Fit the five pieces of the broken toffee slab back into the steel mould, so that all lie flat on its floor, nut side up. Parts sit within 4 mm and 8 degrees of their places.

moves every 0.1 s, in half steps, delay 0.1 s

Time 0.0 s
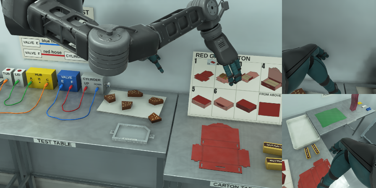C530 R571625517518584551550537422096t515488623i521606624m504606625r487607622e482582451 L520681639561578516514509401096t515512623i521394624m504394625r487393622e411637640

hold
R488500498 L491496492498498499500e501498506
R471500497 L480488481496494499500e498494514
R441500495 L455478463493490499500e485492506
R411500494 L432468444488486498500e475488505
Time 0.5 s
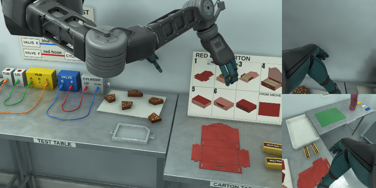C530 R567625516518584551550537422096t515488623i521606624m504606625r487607622e480583449 L517679637561578516517507402096t515512623i521394624m504394625r487393622e411636642

R391502490 L413464430485482496500e462486492
R384500489 L407462427485480496500e452482470
R385500488 L409462424484480497500
R388500487 L414462425485482496500e438474440
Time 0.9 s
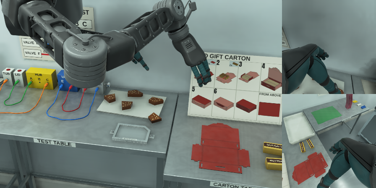C530 R543625514519584551550536421096t515488623i521606624m504606625r487607622e469584438 L498671621561578516530496405096t515512623i521394624m504394625r487393622e403633639

R408500488 L429468438490484497500
R434502489 L448476454491488498500
R464500493 L475484474
L491494489497498500500
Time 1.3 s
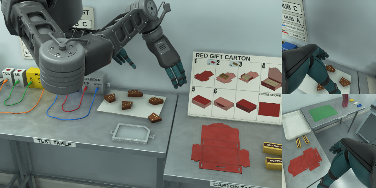C530 R525625511519584551550536422096t515488623i521606624m504606625r487607622e458583429 L484665609561578515539487409096t515512623i521394624m504394625r487393622e392628629

hold
hold
hold
B500500503
R500500500 B502500510
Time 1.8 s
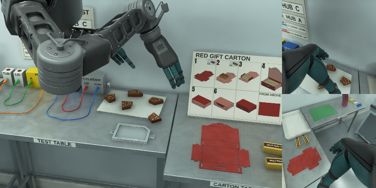C530 R525625511518584551550537422096t515488623i521606624m504606625r487607622e457583429 L484664609560578515540487409096t515512623i521394624m504394625r487393622e391628628

B503500520
B505500531
B507500540
B508500549
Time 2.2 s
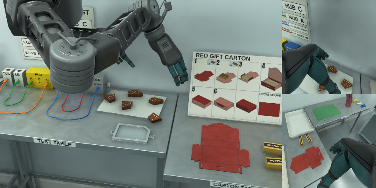C530 R528625517515584552554537425096t515488623i521606624m504606625r487607622e465583431 L482664612559578519545487412096t515512623i521394624m504394625r487393622e389628626

B509500557
B511499564
B512498569
B513497573
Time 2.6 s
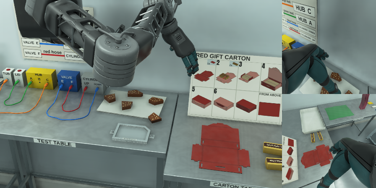C530 R538625535506584554566537435096t515488623i521606624m504606625r487607622e491583440 L477664621556578528559487420096t515512623i521394624m504394625r487393622e382628619

B513496577
B513496579
B513496579
B512494579
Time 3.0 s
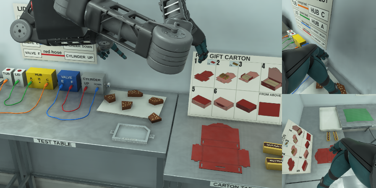C530 R547625561494584554580537452096t515488623i521606624m504606625r487607622e522583457 L467664630548578540576487436096t515512623i521394624m504394625r487393622e375628606

B511493577
B511494573
B510494568
B508493563
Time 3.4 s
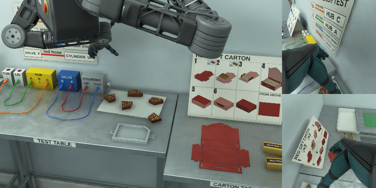C530 R549625587481584551589537472096t515488623i521606624m504606625r487607622e549583480 L455664636537578550589487456096t515512623i521394624m504394625r487393622e371628591

L500502497 B507494556
B506495548
B504495539
B503496529
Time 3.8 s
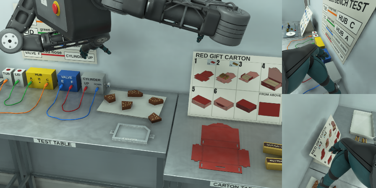C530 R546625605473584547592537488096t515488623i521606624m504606625r487607622e565583500 L446664637528578556595487472096t515512623i521394624m504394625r487393622e371628579

B502498519
B501499509
hold
hold
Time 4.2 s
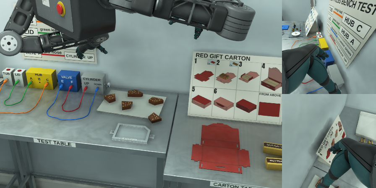C530 R544625611470584545593537494096t515488623i521606624m504606625r487607622e570583508 L442664637524578558597487478096t515512623i521394624m504394625r487393622e371628574

hold
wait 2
Ri499500500m500490500r500497501
Ri497500500m500466493r500476499
Ri495500500m501445471r501442481
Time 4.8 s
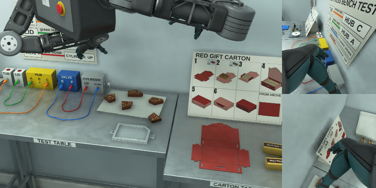C530 R544625611470584545593537493096t515488623i521606624m504604625r487606622e570583508 L442665637524578558597487478096t515512623i521394624m504394625r487393622e371628574

Ri495500500m502451457r502440455
Rm502473461r503462450
Rm501492480
Rm501497492r501499485
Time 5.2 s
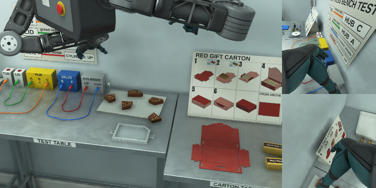C530 R544625611470584545593537493072t515488623i515605624m506545585r489541582e570583508 L442665637524578558597487478096t515512623i521394624m504394625r487393622e371628574

Rm500500495
hold
hold
Rr500501499
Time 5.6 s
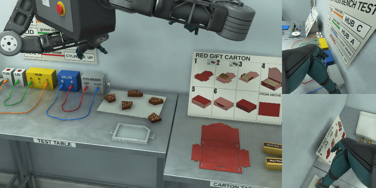C530 R544625611470584545593537493072t515488623i515605624m506544575r490540567e570583508 L442665637524578558597487478096t515512623i521394624m504394625r487393622e371628574

hold
R499500502
R493502502499500504500
R487506503499498510500
R481510505498498514500
R471512507499498520500e495520506
